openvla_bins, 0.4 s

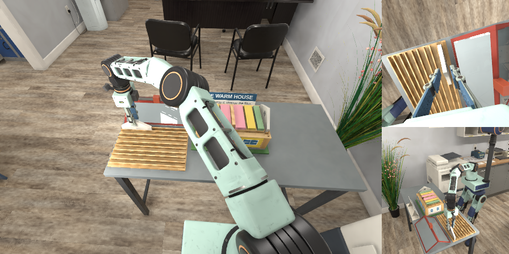R -268 -38 860, 0 63 78, 6 -78 63, 30. Base. Camera 731, 0 -63 -78

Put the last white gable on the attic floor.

128 133 134 128 128 128 55 128 128 128
